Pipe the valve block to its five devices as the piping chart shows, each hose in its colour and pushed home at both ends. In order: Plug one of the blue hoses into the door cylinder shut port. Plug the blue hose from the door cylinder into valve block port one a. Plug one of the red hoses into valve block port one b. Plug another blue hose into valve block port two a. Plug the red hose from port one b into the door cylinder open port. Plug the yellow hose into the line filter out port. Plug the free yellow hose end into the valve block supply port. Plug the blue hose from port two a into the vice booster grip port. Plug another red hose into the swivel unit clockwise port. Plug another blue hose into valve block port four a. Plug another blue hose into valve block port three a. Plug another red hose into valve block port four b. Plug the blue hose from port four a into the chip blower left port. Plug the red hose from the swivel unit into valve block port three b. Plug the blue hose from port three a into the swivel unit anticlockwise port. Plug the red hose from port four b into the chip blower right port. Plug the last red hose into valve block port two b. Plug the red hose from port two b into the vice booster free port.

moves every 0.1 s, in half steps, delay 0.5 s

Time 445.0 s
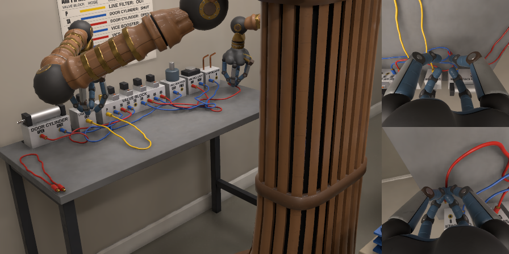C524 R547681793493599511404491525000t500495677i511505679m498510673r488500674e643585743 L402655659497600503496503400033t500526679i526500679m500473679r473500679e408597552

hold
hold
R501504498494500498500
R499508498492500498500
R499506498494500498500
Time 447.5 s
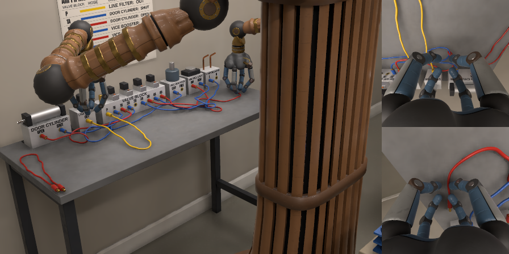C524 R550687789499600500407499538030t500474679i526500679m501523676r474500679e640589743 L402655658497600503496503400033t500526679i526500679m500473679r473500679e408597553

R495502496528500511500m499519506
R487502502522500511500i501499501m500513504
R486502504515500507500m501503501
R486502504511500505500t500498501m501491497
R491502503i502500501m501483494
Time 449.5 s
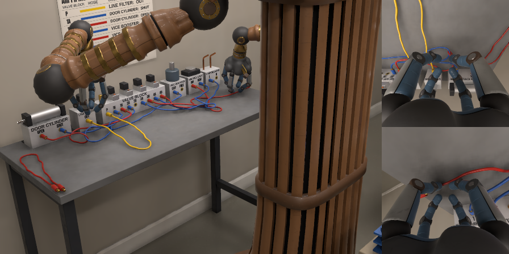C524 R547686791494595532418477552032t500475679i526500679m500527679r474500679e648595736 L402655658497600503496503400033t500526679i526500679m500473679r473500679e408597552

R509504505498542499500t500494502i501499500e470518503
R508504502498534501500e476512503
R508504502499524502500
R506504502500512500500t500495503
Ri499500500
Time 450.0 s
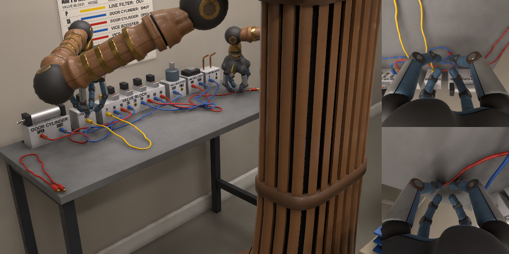C524 R549686792509595530451478584033t500475678i527501679m500527679r474500679e641604736 L402655658497600503496503400033t500526679i526500679m500473679r473500679e408597552

R502504499
hold
R503506497502502501500
R505504489502504501500
R508504480502506501500
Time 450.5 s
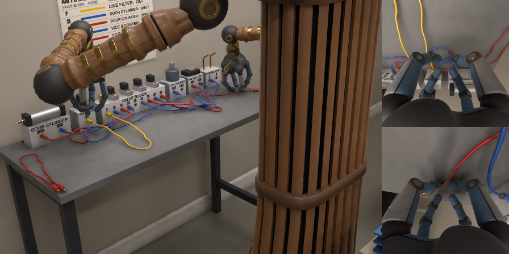C524 R550686793514596525471480594034t500474679i527500679m500527679r474500679e637607736 L402655658497600503496503400033t500526679i526500679m500473679r473500679e408597552

R508504467500510500500
R509504457500514500500
R508504452500516500500t500493502
R507504450500516500500e502518488
R504504451500516500500
R504504453500516500500t500493503
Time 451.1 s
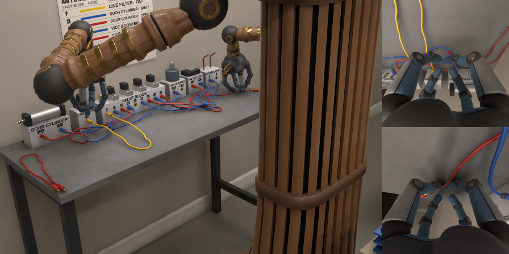C524 R551686791515596525474479594032t500475679i526500679m500527679r474500679e637608735 L402655659497600503496503400033t500526679i526500679m500473679r473500679e408597552

R501502454500514500500
R498502458500512500500
R499502468501510498500
R499504477501508498500t500494503
hold
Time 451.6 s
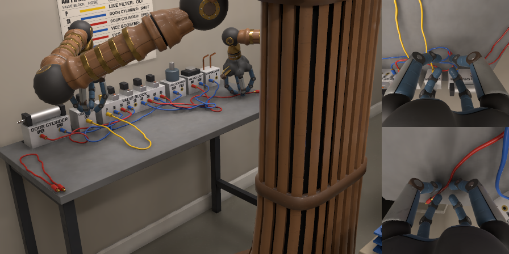C524 R553686780518596523487479597033t500474678i526500679m500527679r474500679e639612731 L402655658497600503496503400033t500526679i526500679m500473679r473500679e408597552

R500504494
hold
hold
hold
R503484497497502503500
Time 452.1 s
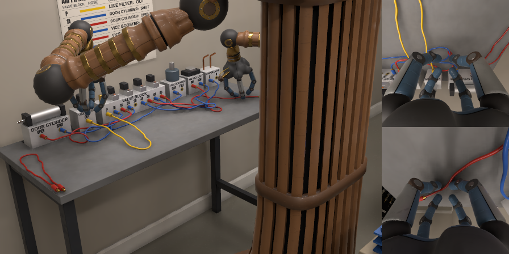C524 R552686771521595521498479598034t500474679i526500679m500527679r474500679e639617728 L402655658497600503496503400033t500526679i526500679m500473679r473500679e408597552

R505464497496504505500t500493503e508484509
R515448498496516507500t500501500e519462520
R528444496494528507500t500505498e526446525
R539452495494540507500e532444520
R546464493496550507500t500503498e535448515
R550472494496554507500e539450508
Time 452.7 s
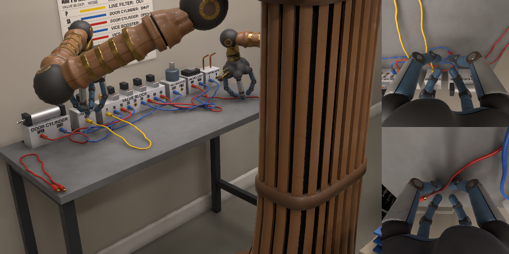C524 R552685770520596520499480598037t500470681i526500679m500527679r474500679e639617728 L402655659497600503496503400033t500526679i526500679m500473679r473500679e408597552

R550474494496552507500e543448504
R550476494496550505500e542456498
R548478494498548506500e538466493
R539480495498542506500e533466493
R533484495499534504500e526480491
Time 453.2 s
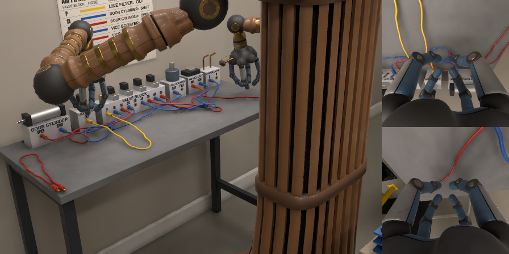C524 R560673769519598511529484594034t500473679i526500679m500527679r474500679e648604732 L402655658497600503496503400033t500526679i526500679m500473679r473500679e408597552

R524488497499526502500e518498489
R516490496499518502500
R509494497
R505498497500502500500
hold
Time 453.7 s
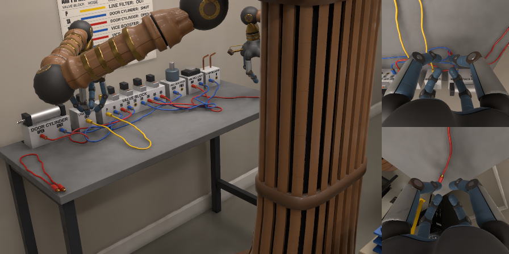C524 R573667767515599501569489572034t500474679i526500679m500527679r474500679e660593730 L402655659497600503496503400033t500526679i526500679m500473679r473500679e408597552

hold
R495512496501504502500
R491526495500510506500
R489540495501514511500
R485552493502518513500e499544475
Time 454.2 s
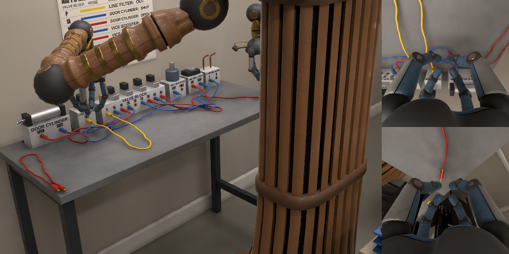C524 R577665767514599498579490561034t500474679i526500679m500527679r474500679e664593728 L402655659497600503496503400033t500526679i526500679m500473679r473500679e408597553

R486558492505520512500e498546472
R486556492505518512500e498546470
R490550493503512509500e497538474
R495542496503508505500e495528482
R499532496e495518490
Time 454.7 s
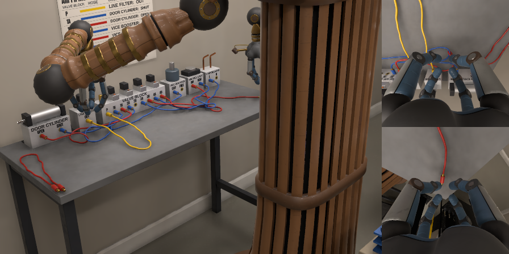C524 R575670766509600498583494556034t500474679i526500679m500527679r474500679e664598725 L402655659497600503496503400033t500526679i526500679m500473679r473500679e408597553

R501522496e495512494
R501510498e498504499
hold
hold
Rt500500501
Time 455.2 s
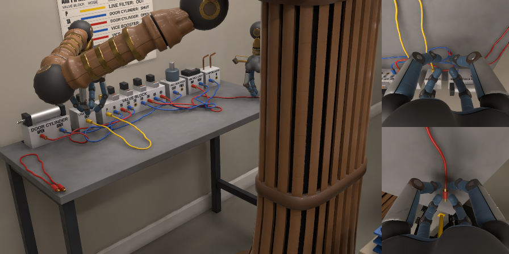C524 R571685765500600499590500543034t500474679i526500679m500527679r474500679e664608718 L402655659497600503496503400033t500526679i526500679m500473679r473500679e408597553

Rt500502501i498500501m500498501r502500501
Rt500504500i496500500m500496500r504500500
Rt500505500i495500500m500495500r505500500
R502508499500500500500t500505500i495500500m500495500r505500500
Rt500504500i496500500m500501500r499500500
Rt500505500i495500500r499500500
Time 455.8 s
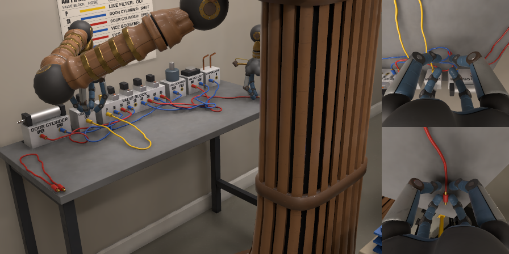C524 R571688765500600500590500543033t500474678i526500678m500526678r474500679e663609717 L402655658497600503496503400033t500526679i526500679m500473679r473500679e408597553

Rt500505500i495500500m500502500
hold
Rt500504500i496500500
Rt500504500i495500500
Rt500505500
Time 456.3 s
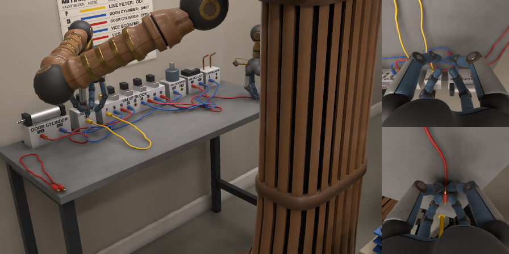C524 R571687765500600500590500543021t500481679i520500679m500522679r479499679e664609717 L402655658497600503496503400033t500526679i526500679m500473679r473500679e408597553

Rt500505500i499499500
Rt500506499
Rt500506496i491498495m500493497r507500497
R506508500t500516489i475497485m500478488r522500488
R504498499t500525482i463497473m500466478r534500478
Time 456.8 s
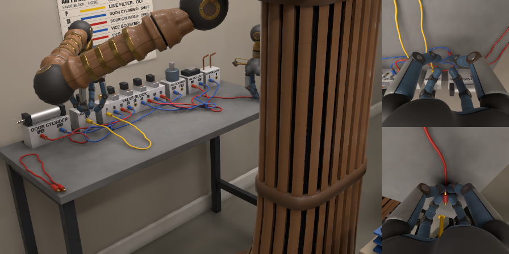C524 R571687765499600500590500543018t500487679i515501679m500524679r477500679e664610717 L402655658497600503496503400033t500526679i526500679m500473679r473500679e408597553

R503484497t500528480i459497469m498466476r533501476
R502466499t500526482i461497471m496471480r528503480
R502456499t500523484i464496474m497478485r523502484
R501460498t500517489i471495482m498485491r516502490
R501468496t500513492i478495486m498491494r510501494
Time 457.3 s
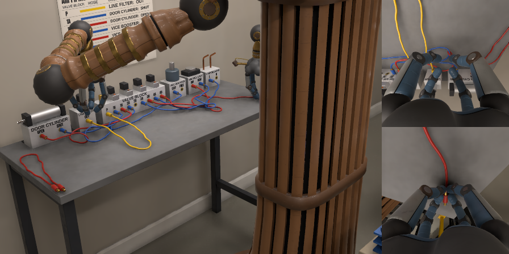C524 R570687765499600500590501543010t500490679i514503679m502519677r483499676e664610717 L402655658497600503496503400033t500526679i526500679m500473679r473500679e408597553

R501480498t500511493i480495488m498493496r508501495e499488510
hold
Rm498492495
hold
R501498498500498500500
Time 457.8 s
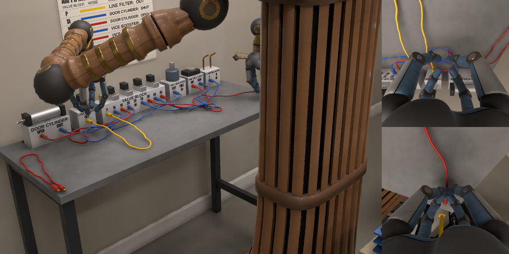C524 R571680765500600500590500543000t500493678i512505679m502512674r488499674e665607718 L402655659497600503496503400033t500526679i526500679m500473679r473500679e408597553

R499498504500488500500
R497498510501478498500
R495498517501466498500t500513492i478495486m498490494r511501494
R494498521499454498500t500516490i474495483m498486491r514501491
R493498525499450496500t500518488i470495480m498482489r518501489e482462538
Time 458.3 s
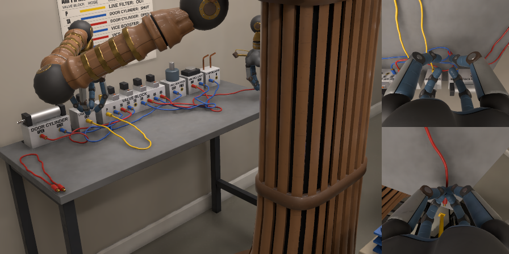C524 R571677765500600500590500543001t500492678i512505679m502513674r488499674e665606719 L402655659497600503496503400033t500526679i526500679m500473679r473500679e408597553

R492498527501448496500t500521486i467495477m498479486r521501486e482460538
R493496525501448498500t500523484i464495473m498476483r524501483e482466532
R493498525501448498500t500526481i461495469m499473479r527502479e481472528
R489498524502448499500e479472527
R489496522502448499500e479472527
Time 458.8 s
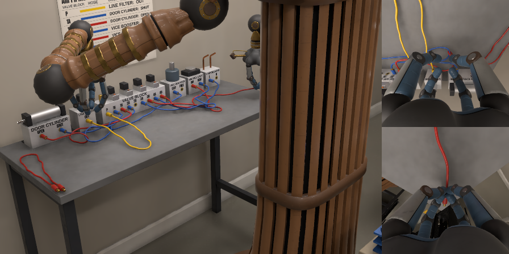C524 R570677769502600500573499569001t500493678i512505679m502513674r488499674e663601723 L402655659497600503496503400033t500526679i526500679m500473679r473500679e408597553

R487496521502448499500t500525482i462495470m499473480r527502480e480474525
R485496523502448499500e478476525
R485496521502448499500e479478523
R485498521502448499500e479478521
R484498518502448499500e480480519
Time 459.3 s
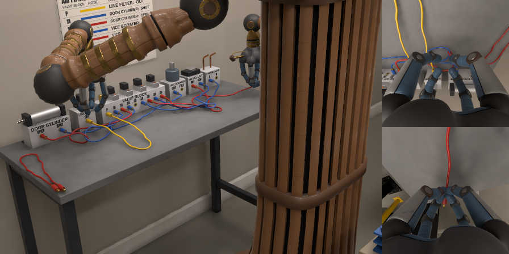C524 R567677777504600502530497595000t500493678i511505679m501513674r489499674e659592732 L402655659497600503496503400033t500526679i526500679m500473679r473500679e408597552

R480496517502448499500e480480519
R482498518504448499500e480482517
R483498516504448501500e481484515
R483498514504448501500e483484514
R481498513504448499500
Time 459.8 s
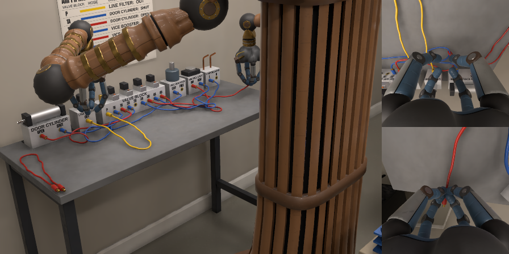C524 R563677784504600506480495598000t500493678i510506678m500513674r489499674e654584738 L402655659497600503496503400033t500526679i526500679m500473679r473500679e408597552

R479496513504448499500
R480494511506448502500t500524483i465494473m500475482r525502482
R483492507506448502500t500520486i470494478m500479486r520502486
R484492506506448502500t500517489i475494483m500484490r516502490e491484508
R479494508505450504500t500516490m500485491r515502491e486482511
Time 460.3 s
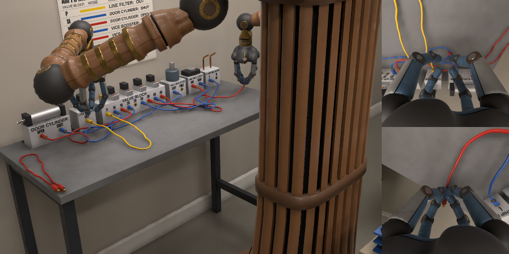C524 R558677789501599510435493576000t500493678i510506678m500513674r488498674e650579742 L402655659497600503496503400033t500526679i526500679m500473679r473500679e408597552

R475496513503452503500t500517489m500484490r516502490
R468500522500458500500t500518488i473495481m501483489r517502489
R462502528497468497500t500519487m501482488r518502488
R460504536493478494500t500520486i472495479m501481487r519502487
R461506538492488493500t500521486i471495478m501480486r520502486
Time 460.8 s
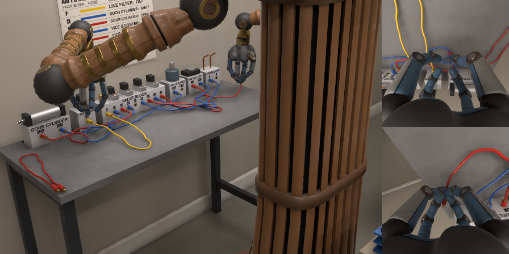C524 R552676792494599513407490535001t500492678i510505678m500513674r488498674e648575744 L402655659497600503496503400033t500526679i526500679m500473679r473500679e408597552

R468506530492496493500i470495478m501479486r521502486
R478504518495500494500t500519487i473495481m501482488r518502488
R491500508t500515490i478495485m501487492r513502492e465496512
R500498500501500498500t500513492i481495488m501490494r510502494e484496506
Rt500512493i482495489m501491495r509502495
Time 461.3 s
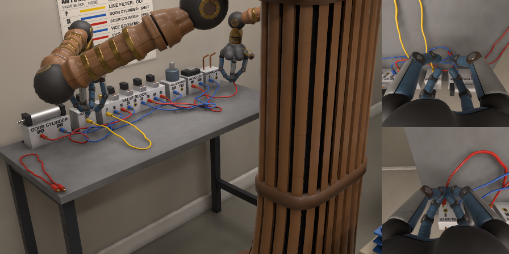C524 R542677800493599508400492504001t500492678i509505678m499513674r488498674e638573749 L402655659497600503496503400033t500526679i526500679m500473679r473500679e408597552

hold
hold
hold
hold
hold
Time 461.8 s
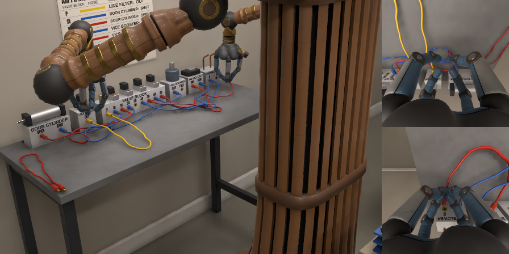C524 R538679804497600504400496504002t500492678i510505678m499513674r488498674e627574752 L402655659497600503496503400033t500526679i526500679m500473679r473500679e408597552

R495496503498494499500
R491494508499488498500
R489494509499488498500
R489496507
R492500506498498499500
R494504505
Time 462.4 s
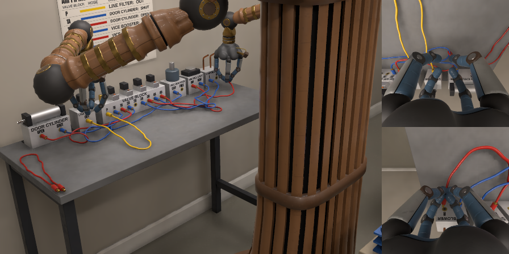C524 R538679804497600504400496503002t500492678i510505678m499513674r488498674e627574752 L402655659497600503496503400033t500526679i526500679m500473679r473500679e408597552

R494504505
R495504503
R495504503
R494504505
R494500505
